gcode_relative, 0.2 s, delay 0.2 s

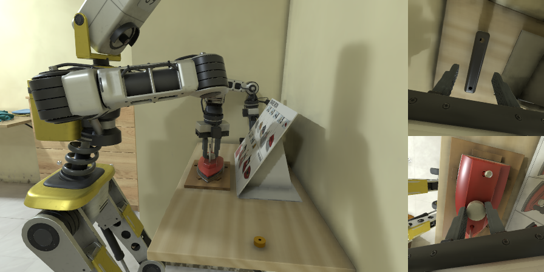R 352 155 79, -4 10 -99, 94 35 0, 33. L 557 470 94, 10 0 -99, -1 -100 0, 61. Base. Camera 340 -710 363, -2 97 -24, 100 2 2

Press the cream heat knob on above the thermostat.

T1 G91 G1 X0.0 Y-0.6 Z-4.6 A0.0 B0.0 C0.0 S23.1
